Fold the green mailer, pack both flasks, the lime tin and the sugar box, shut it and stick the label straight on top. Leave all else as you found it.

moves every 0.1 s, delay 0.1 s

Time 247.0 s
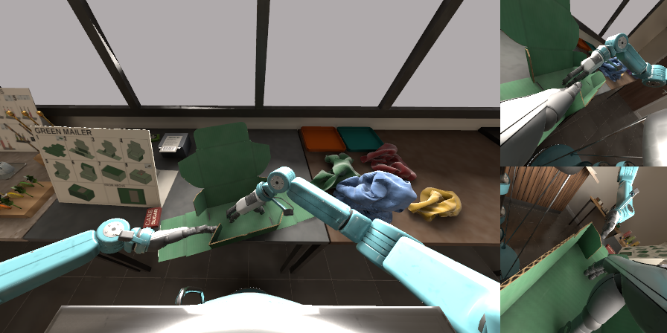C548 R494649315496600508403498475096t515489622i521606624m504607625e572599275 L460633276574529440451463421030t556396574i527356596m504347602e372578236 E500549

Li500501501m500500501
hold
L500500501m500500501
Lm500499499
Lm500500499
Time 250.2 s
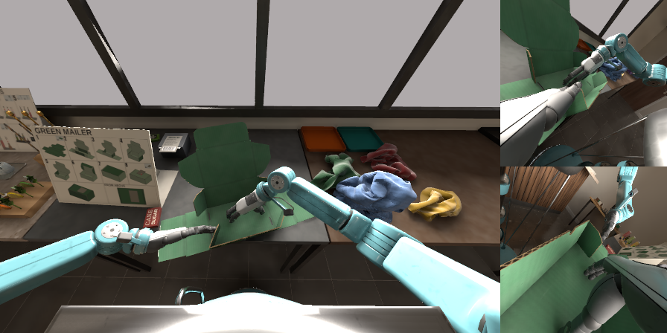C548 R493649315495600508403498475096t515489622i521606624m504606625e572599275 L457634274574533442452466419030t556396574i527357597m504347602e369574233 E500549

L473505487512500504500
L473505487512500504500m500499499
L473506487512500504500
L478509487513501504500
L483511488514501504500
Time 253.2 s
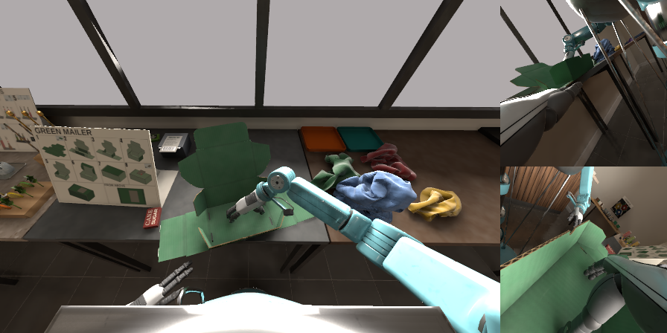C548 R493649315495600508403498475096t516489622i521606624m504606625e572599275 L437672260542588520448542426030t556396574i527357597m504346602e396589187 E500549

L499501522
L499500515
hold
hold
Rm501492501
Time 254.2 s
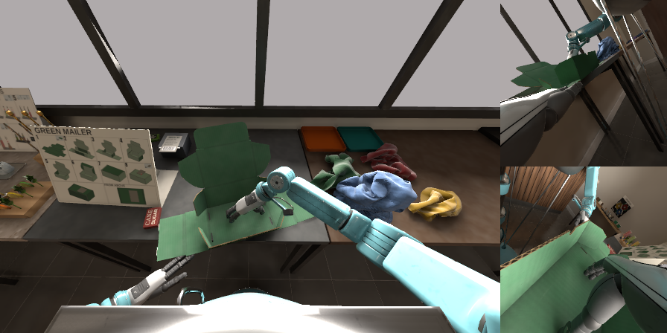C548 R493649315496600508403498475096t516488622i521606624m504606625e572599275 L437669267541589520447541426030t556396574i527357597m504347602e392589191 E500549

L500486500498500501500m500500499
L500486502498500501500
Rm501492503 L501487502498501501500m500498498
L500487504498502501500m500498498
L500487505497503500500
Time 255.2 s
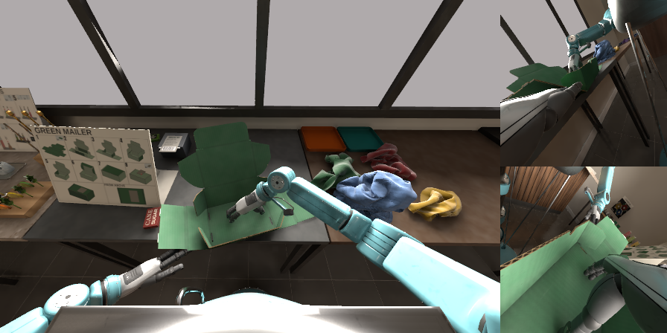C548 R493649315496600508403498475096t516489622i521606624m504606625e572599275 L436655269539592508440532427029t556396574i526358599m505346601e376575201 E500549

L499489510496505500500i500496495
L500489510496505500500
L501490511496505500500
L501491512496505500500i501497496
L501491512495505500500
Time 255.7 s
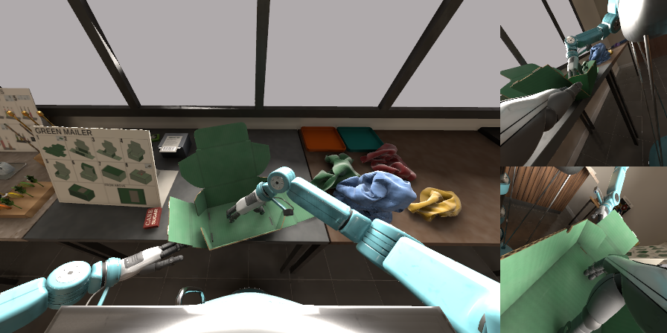C548 R493649315496600508403498475096t516489622i521606624m504606625e572599275 L436650274539592497433526431030t556396574i526357597m505346602e368568216 E500549

L500492509496504500500i501497496
Li501497497
L500499502i502498497
hold
Li502500499
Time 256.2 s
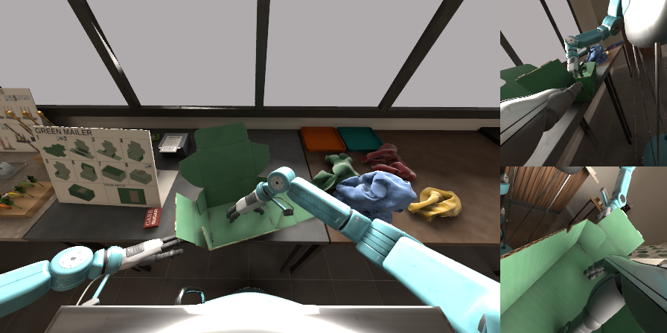C548 R494649315496600508403498475096t516489622i521606624m504606625e572599275 L436648277539592492430523433031t556396574i526355595m505346602e366565223 E500549

hold
Li501501501
Li501497496
Rm501493502 Li502496494
hold
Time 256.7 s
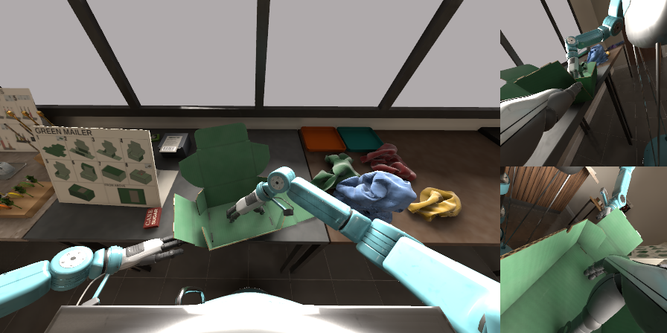C548 R493649315496600508403498475096t516489622i521606624m504606625e572599275 L436648277539592492430524432029t556396574i527358599m505346602e366565223 E500549

hold
Li501496493
Li501496493
Li501496493
Li501496492
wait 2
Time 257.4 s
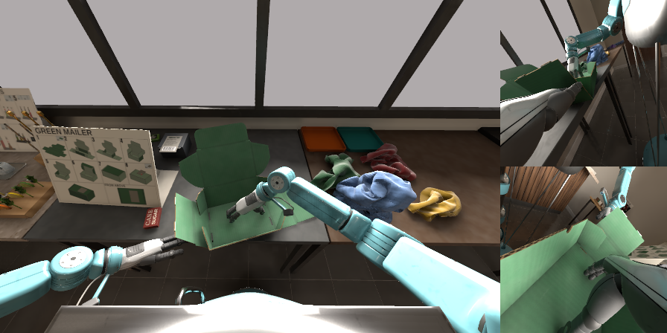C548 R493649315496600508403498475096t516489622i521606624m504606625e572599275 L436648277539592492430523433030t556396574i527356595m505346602e366565223 E500549

Li501496492
Li501498497
hold
Li501500500
Li501500501
hold
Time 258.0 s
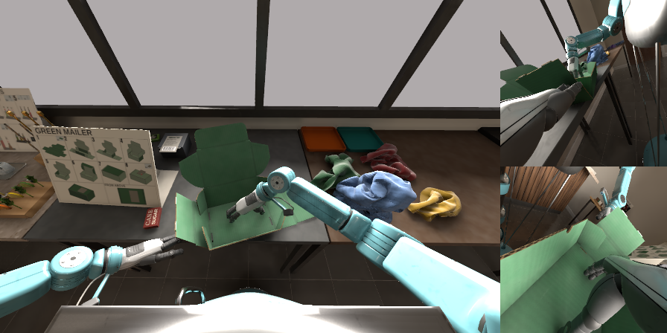C548 R493649315496600508403498475096t516489622i521606624m504606625e572599275 L436648277539592492430524433031t556396574i527355592m505346602e366565223 E500549

Li501500502
hold
Li500501502
Rm501493502 Li500501502
hold
Li500502503
L501498504498502501500i500501501
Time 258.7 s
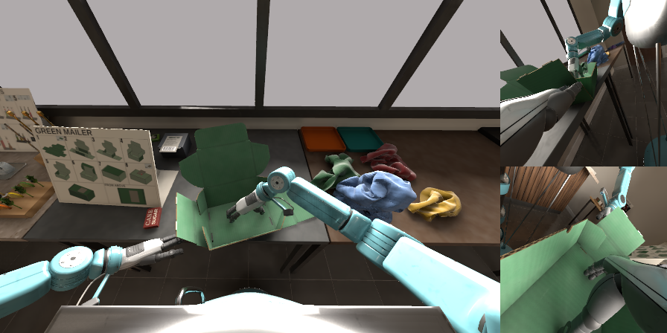C548 R494649315496600508403498475096t516489622i521606624m504606625e572599275 L436648277539592492430524432031t556396574i527354594m505346602e366565222 E500549

L502495508496504501500i500501502
L502493511495506501500i499502502
L502493512495506501500i498502502
L503492512495506501500i498502502
L505492512495505502500m500502502
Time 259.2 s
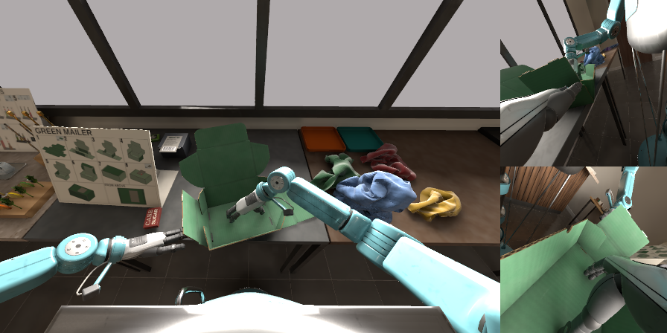C548 R493649315496600508403498475096t516489622i521606624m504606625e572599275 L437645280538591484425520437029t556396574i527357596m505347603e366565228 E500549

L507492511495504502500i500499500m500502502
L510493509496503501500m500498496
L511495507496502501500
L512497507496502501500m500495493
L514498507497501501500i500500499m500494493
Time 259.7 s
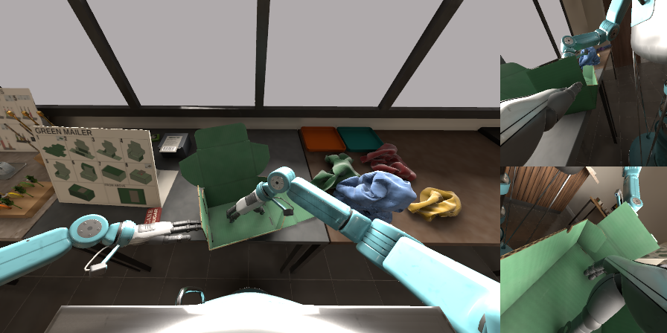C548 R494649315496600508403498475096t516489622i521606624m504606625e572599275 L441641284534590474420513441028t556396574i527356597m504351606e368570234 E500549

L515498507498501502500
Rm501494502 L512499506i501500500m499493492
L506499504499500500500m500492492
Li500501501
L502500502500500500500m500493492
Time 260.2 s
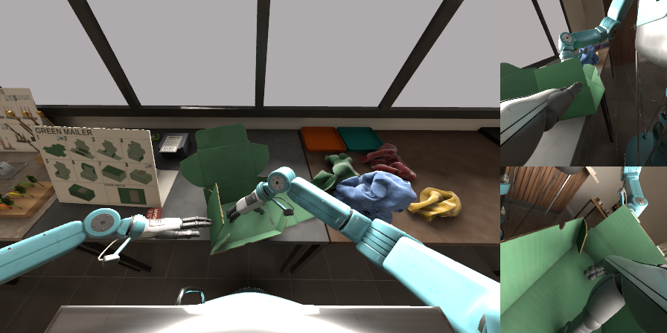C548 R494649315496600508403498475096t516489622i521606624m504606625e572599275 L446641286532590471420510441029t556396574i527356596m504350605e369573236 E500549

hold
Lm500495493
Lm500495494
hold
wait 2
L491501497502500499500
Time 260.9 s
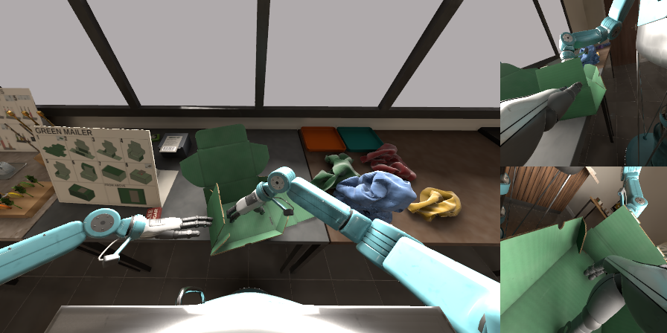C548 R494649315496600508403498475096t516489622i521606624m504606625e572599275 L446641286533590471420510441030t556396574i527357597m504346601e369573236 E500549

L481503493505499498500
L479509487507496498500
L482512485508494498500
L481512488507496500500m501499499
Rm502494502 L478509495505500501500m501500500e496489493
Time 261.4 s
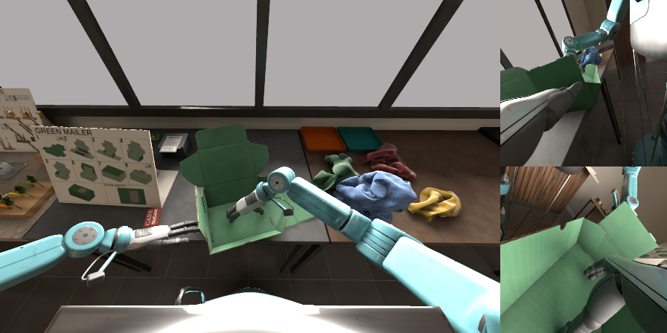C548 R494649315496600508403498475096t516489622i521606624m504606625e572599275 L437644281537591483425519437032t556396574i527357597m504343597e365565228 E500549

L476507499504503502500m501501501
L474505501504504503500m500504505
L473504501504505503500
L473502501504505503500m500503504
L474501500504504503500
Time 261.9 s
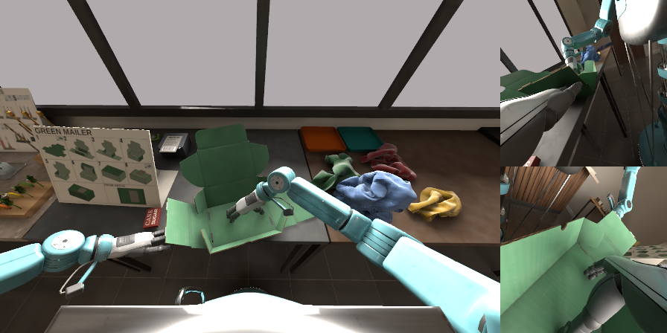C548 R493649315496600508403498475096t516489622i521606624m504607625e572599275 L424647280533594489420521443030t556396574i527357597m504346601e364560227 E500549

L473500499504504504500
Rm501494502 L473500498505504504500
L474500497505504504500e497487499
L474499497505504504500e498490497
L475498498504504504500
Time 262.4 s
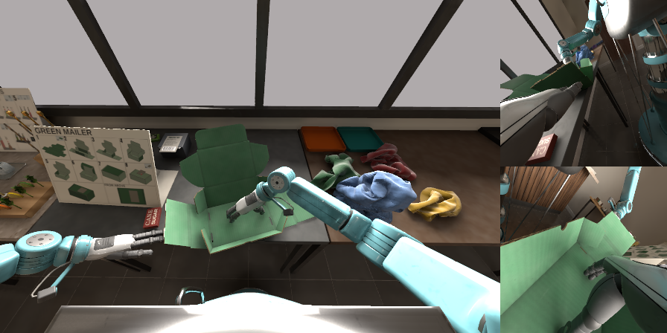C548 R493649315496600508403498475096t516489622i521606624m504606625e572599275 L410646279526596495415520451029t556396574i527357597m505347602e363553226 E500549

L484498500502503502500e500496496
L495500501501501501500
hold
L500501500
hold
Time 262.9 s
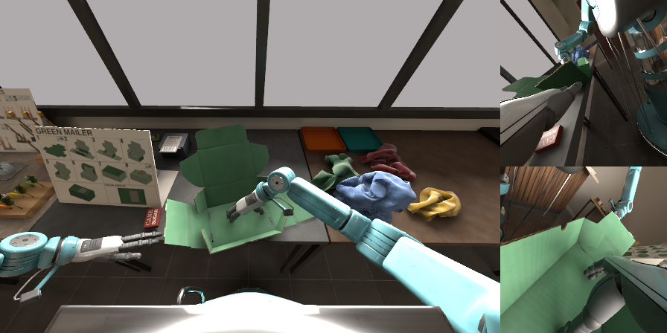C548 R494650315496600508403498475096t516489622i521606624m504607625e572599275 L404646279523597498413520455029t556396574i527357597m505347602e363553225 E500549

hold
hold
Lt507505502i499503503m500501501
Lt522527516i498513513m500510509
Lt518557535i496523520m500524517
Rm501493501 Lt490583546i495532523m500537520
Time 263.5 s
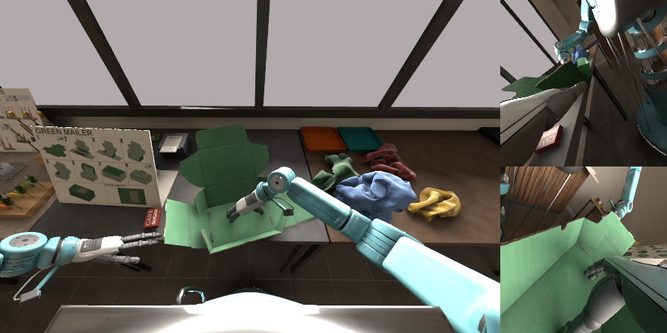C548 R494650315496600508403498475096t516489622i521606624m504607625e572599275 L404646279523597498413519455036t569409582i525364605m505352607e363553225 E500549

Lt443592535i497522514m499533514
Lt446562519i498516508m499521507
Rm501493502 Lt460534502m500512502
Lt485515497i500502501
Lt492508497
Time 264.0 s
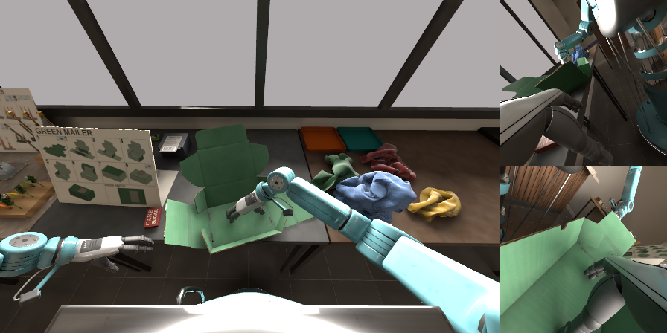C548 R493650315496600508403498475096t516489622i521606624m504607625e572599275 L404646279523597498413520455096t521506625i521395624m504392625e363553225 E500549

hold
hold
Lt499501500
Rm501493503
hold
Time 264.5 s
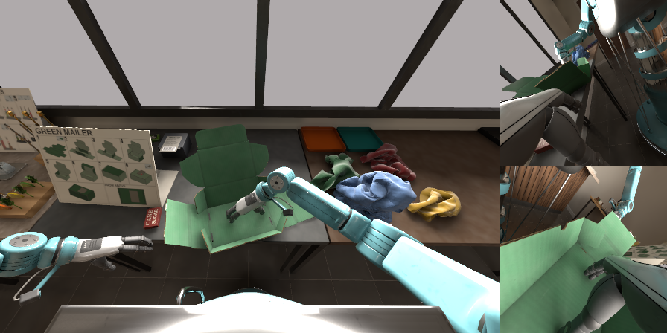C548 R493650315496600508403498475096t516489622i521606624m504606625e572599275 L404646279523597498413520455096t515513623i521394624m504393625e363553225 E500549

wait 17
Rm502493501
hold
hold
hold
hold
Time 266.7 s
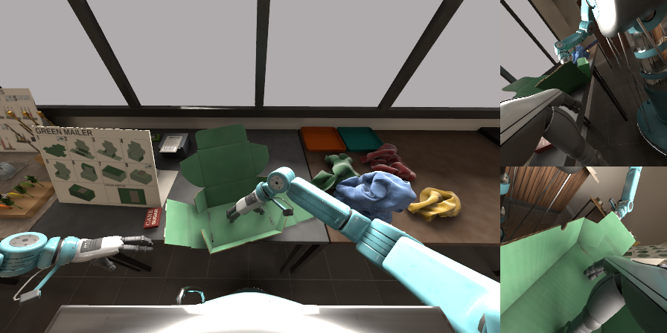C548 R493650315496600508403498475096t516489622i521606624m504606625e572599275 L404646279523597498413520455096t515513623i521394624m504393625e363553225 E500549

Rm501493502
hold
hold
hold
Rm501493503
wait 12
L514497495503499497500t500496501i500504501m500505500e502507484
L527493490506498495500t500491501i500509501m500510500e506515466
L532491486507497494500t500489501i500512501m500513500e510520457
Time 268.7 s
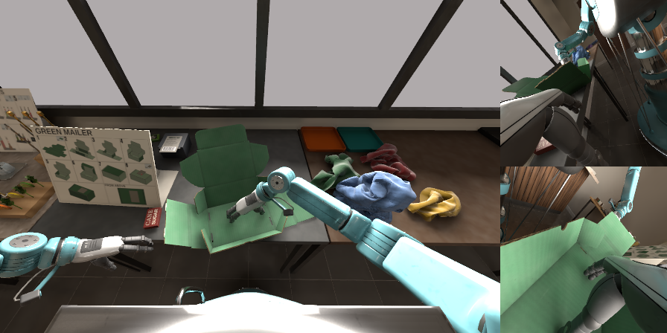C548 R493649315495600508403498475096t516489622i521606624m504606625e572599275 L406646278525597500414522455096t515512623i521395624m504394625e363554222 E500549

L533489487508497494500t500487500i500513500m500513500e514521456
L534490487508497493500t500487500i500512500m500513500e519522457
L534490487508497493500t500487500i500512500m500512500
Rm502493501 L534490485508497493500t500486500i500512500m500512500
L534491486507497493500t500487500i500512500m500512500
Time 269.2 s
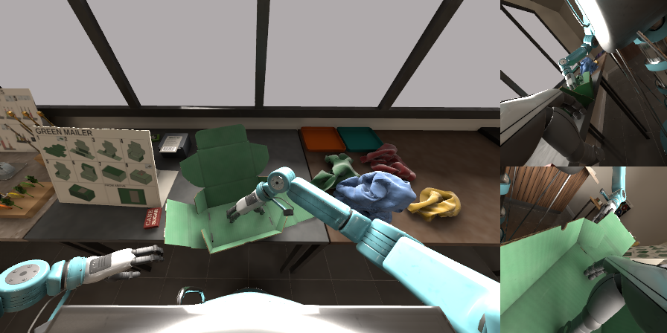C548 R494650316495600508403498475096t516489622i521606624m504606626e572600275 L426640271536592516420539455060t515491624i521416625m504416625e373566198 E500549

L535493491506497493500t500489500i500512500m500512500
L536496497506497493500t500491500i500512500m500512500
L537500500506497492500t500491500i500512500m500511500
L537502502505496492500t500491500i500506500m500505500e521526490
Rm501493502 L537502504505496492500t500492500i500505500m500505500
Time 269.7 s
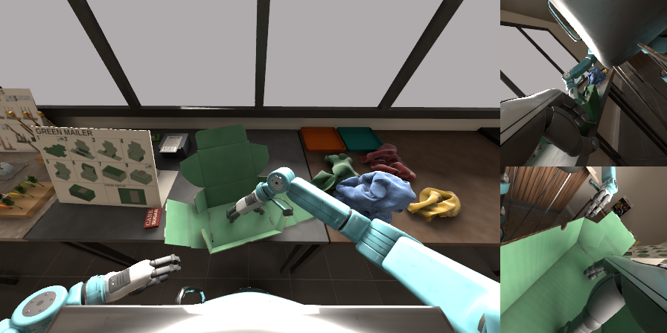C548 R493650315496600508403498475096t516489622i521606624m504606625e572600275 L446637268546584529429554455026t515475624i521434626m504434625e383576189 E500549

L537502506505497492500t500497500m500503500
L538502507505497492500t500501500m499500500e527528496
Rm501493502 L537503508505497492500t500496499i500504499m500501500
Rm501493503 L536504509504498493500t500498500i500501500m500501500
L536506510503498495500t500497499i500502499e524524506
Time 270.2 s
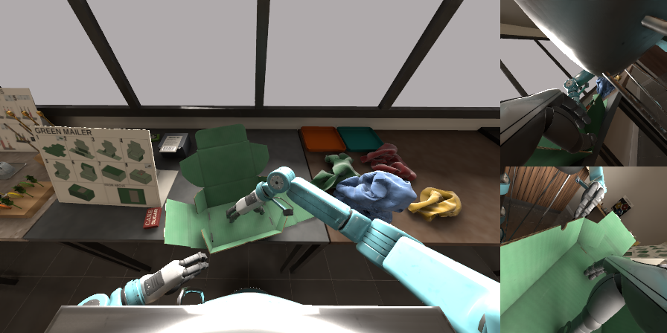C548 R493649315496600508403498475096t516489622i521606624m504606625e572599275 L464637271554575539439567457019t515471624i521438625m504436625e395588187 E500549

L536507511t500493498i500504499m500503499
L533508512t500500501i500499500m500501500
L521505509t500501501
hold
hold
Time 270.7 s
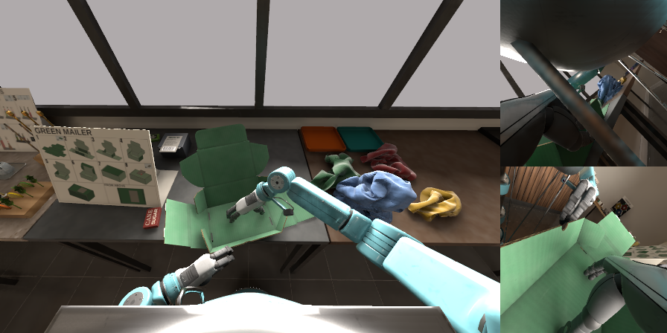C548 R493649315495600508403498475096t516489622i521606624m504606625e572599275 L481641277556571542443570458014t515468624i521439625m504438625e404598192 E500549

hold
hold
hold
L499500505
L499500509
L498501511
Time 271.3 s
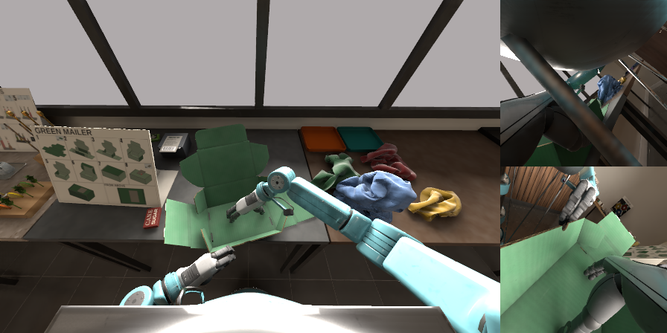C548 R493649315495600508403498475096t516489622i521606624m504606626e572599275 L481640278556571542443570458015t515468624i521438625m504438625e403599194 E500549

L497501511
L497501511
L497500511m500499500
L497500511
Rm502493501 L497501511
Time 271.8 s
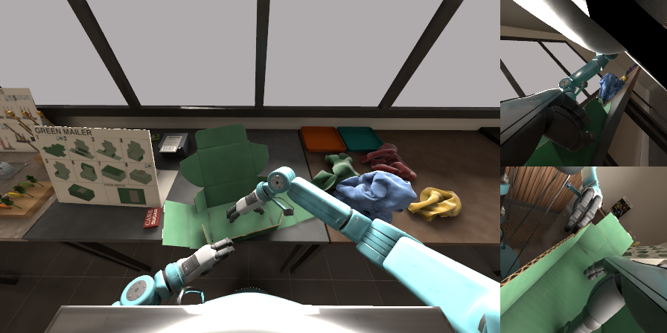C548 R493649315495600508403498475096t516489622i521606624m504606626e572599275 L479640283556571542443570458015t515468624i521438625m504438625e402601198 E500549

L498501508
hold
hold
Lm499500501
hold
Rm501493502 L500500499
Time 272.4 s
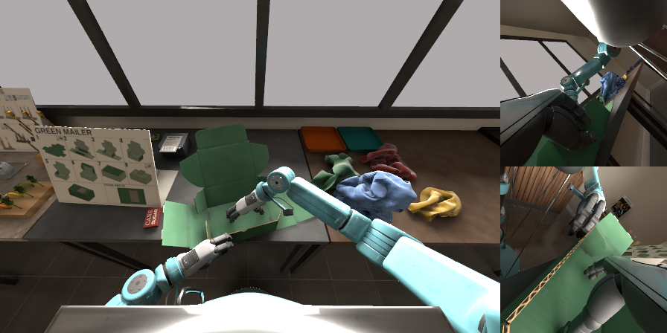C548 R493649315496600508403498475096t516489622i521606624m504606625e572599275 L479641285556571542443570458015t515468624i521438625m504437626e401601200 E500549

L502500496
L503500494
Rm501493502 L502501493m500500499
Rm501493503 L502501492m501500499
L502501493
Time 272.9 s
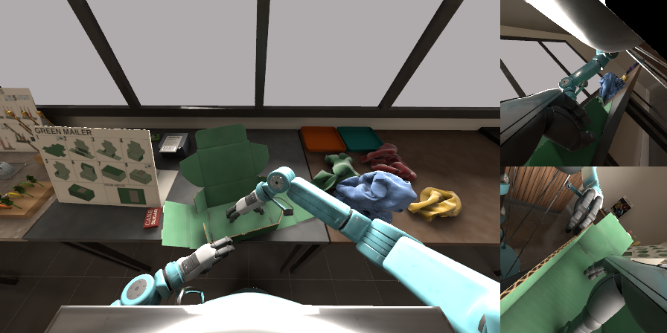C548 R493649315496600508403498475096t516489622i521606624m504606625e572599275 L480641282556571542443570458015t515468624i521438625m504438625e403600196 E500549

L502500493e501498495
L502500493
L502500495
hold
hold
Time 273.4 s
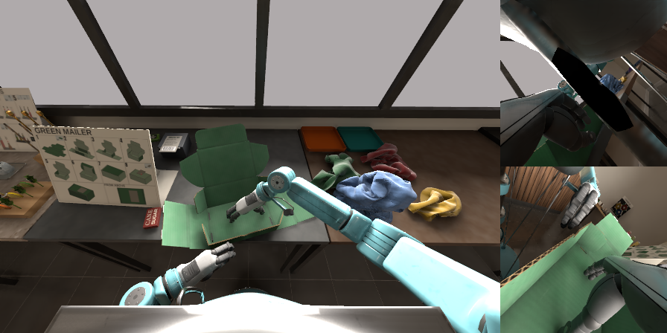C548 R493649315495600508403498475096t516489622i521606624m504606626e572599275 L481640279556571542443570458015t515468624i521438625m504438625e403599194 E500549

hold
R505508498 L483499497501502498500t500503500i500497500m500497500
R506502500499499497500 L466497493501504497500t500509500i500491500m500492500e490487490
R506496501 L459495490502505497500t500514500i500486500m500487500
R505491501499499498500t499500500 L460494490502505498500t500517500i500483500m500484500
R503486502t497497500m501498499 L460495491502505498500
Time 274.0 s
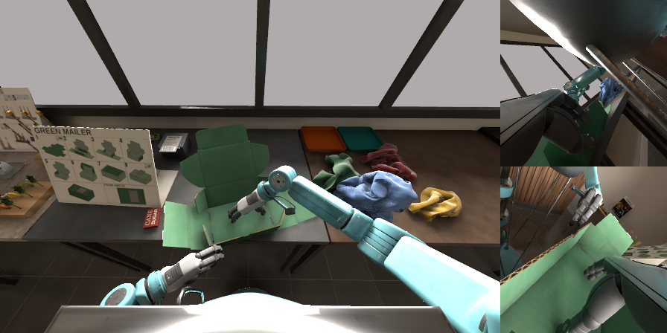C548 R495648315497600507403499474096t519491623i521606624m505601627e573598275 L468639275561568540443573462035t515478625i521428625m504428625e399593189 E500549

R503485503500499499500t496497500m499505498 L458497492501505498500e485487498
R503485504500498499500m499506498 L458498492501504497500
R503486503m499505499 L462498492501504497500e487490502
R502491502 L476499495501503498500
hold
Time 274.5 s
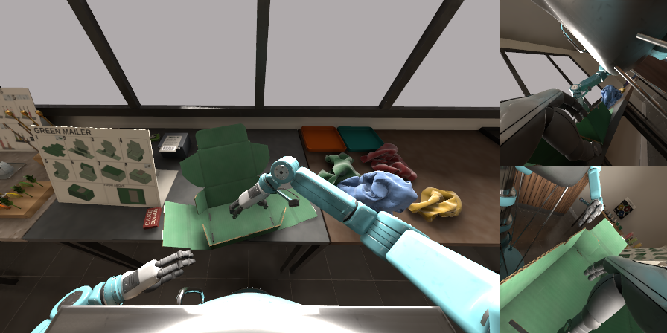C548 R497640316498600507404500472096t515488623i521606624m504606626e574596278 L447636270567564537444576469054t515488624i521419625m504419625e392587189 E500549

hold
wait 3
L500501500
hold
L500501499
hold
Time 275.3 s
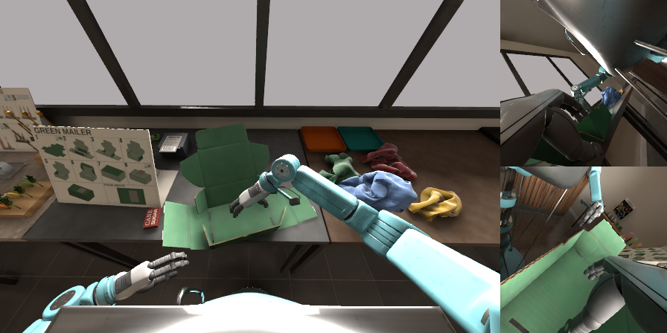C548 R497640317498600507404500472096t515488623i521606624m504606626e574596278 L447637270567564536444577469054t515488624i521419625m504419625e392588189 E500549

hold
hold
R504491504499498500500t500508502i500494502m500498500 L490499502501503499500
R507481508498497500500t500514502i500487502m500493500 L480498503501505497500
R509475510497496499500t500517501i500484501m500489500 L474497504501506496500
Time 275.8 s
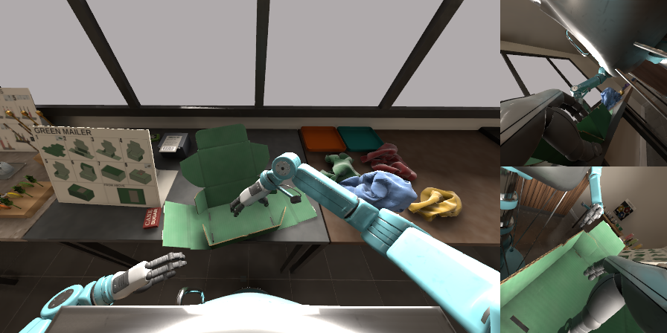C548 R498636318498600506405500470092t515494624i521600626m504604626e575594280 L443636270570563535444578472054t515488624i521419625m504419625e391588191 E500549

R509474509497496499500t500513500m500489500 L474498505502507496500
R509474509497496499500t500511500i500491500m500489500 L475498507502507497500e488501522
R510476510497496499500i500495500m500488500 L478498510501506497500
R511485514498496499500t500506500i500495500m500488500 L485498517501504498500
R513495519499496499500i500496500m500495500 L492498523501503499500
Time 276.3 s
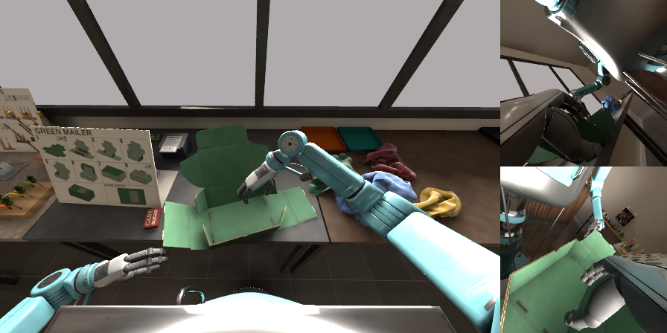C548 R504624324499600501407500463059t515511625i521585626m504585626e574587286 L431635275577557529446582480054t515488624i521419625m504419625e386590202 E500549

R515500523499496500500i500496500m500495500 L496498525500503500500
R516502525500496500500t500506500i500496500m500498500 L497499525
R516503525500496500500t500501500i500498500 L497499526500502500500e497506526
R516503525500496499500t500506499i500496499m500497499 L496499527500502499500
R517503526500496499500t500498500i500500499m500499500 L495499527500502499500
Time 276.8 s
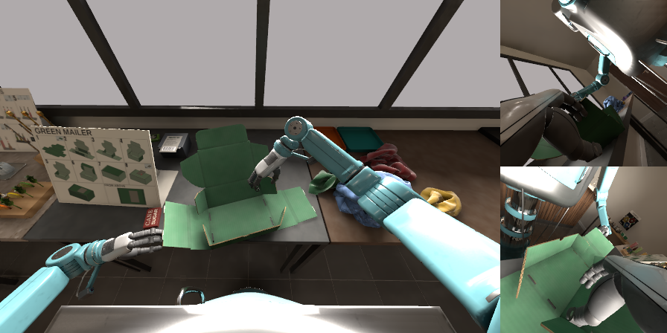C548 R511625335499600500410499456050t515515624i521580626m504581626e572582291 L429634287578557525446582483054t515488624i521419625m504419625e385593212 E500549

R516502524501496500500i500501500 L496499525500502500500
R511501514 L498500515
R504500505 L499500505
L500500500
hold
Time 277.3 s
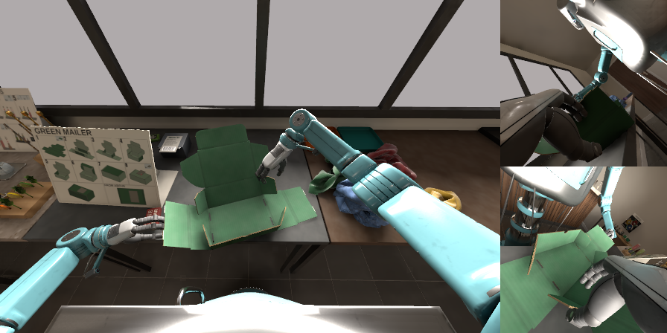C548 R516626343499600500412499453052t515514624i521581625m504580626e567576295 L428634295579556523446583484054t515488624i521419625m504419625e385596222 E500549

R500502500
R500509500500499499500
R501516499
R500519500500498500500
R500520500
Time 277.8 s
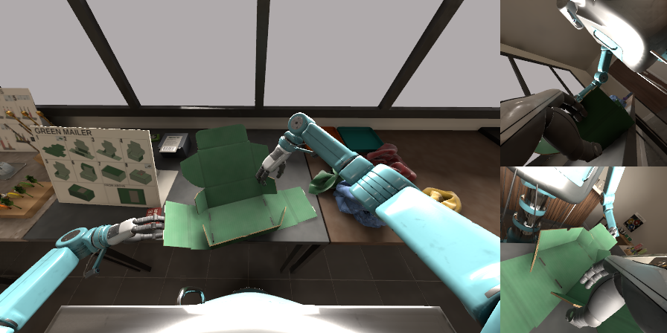C548 R517630343500600500413500452052t515514624i521581625m504580626e566577295 L428634295579556524446583484054t515488624i521419625m504419625e385596222 E500549

R500520500500498500500
R500519500
R500512500500499500500
hold
hold
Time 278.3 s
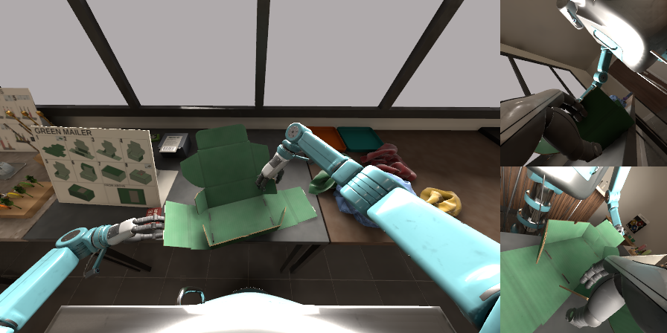C548 R517639343500600500414500449052t515514624i521581625m504580626e561578295 L428634295579556524446583484054t515488624i521419625m504419625e385596222 E500549

hold
Rt500505500i500495500m500495500
hold
Rt500505500i500495500m500495500
Rt500504500i500495500m500494500
Rt500504500i500495500m500495500
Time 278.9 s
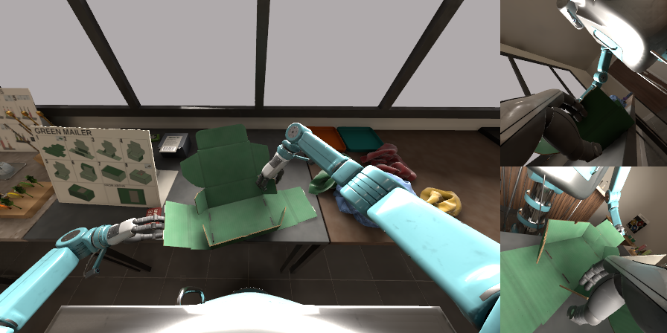C548 R517639343500600500414500449042t515518624i521576625m504575626e561578295 L428634295579556524446583484054t515488624i521419625m504419625e385596222 E500549

Rt500504500i500495500m500494500
Rt500504500i500495500m500494500
Rt500504500i500495500m500494500
Rt500504500i500495500m500494500
Rt500504500i500495500m500494500
